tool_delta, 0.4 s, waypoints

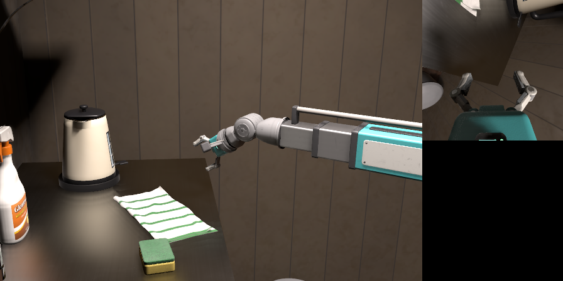R -28 483 1395, -69 59 43, -46 -81 37, 70. Camera 1486, 0 30 96, 100 0 0

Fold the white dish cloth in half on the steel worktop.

R531494515509501549470
